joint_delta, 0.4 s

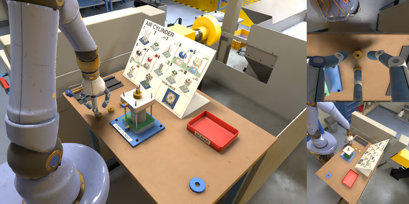R joints -20 17 18 126 -9 38 -10, 349 210 52, 0 0 -100, 59 81 0, 46, tips 0 -31 147, 27 16 146, -27 15 146. Torso joints 514. Base. Camera 1 -407 646, 57 52 -64, 69 -72 3

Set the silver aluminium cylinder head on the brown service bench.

R515444514468534586470499i500500500m500500500 B500500500
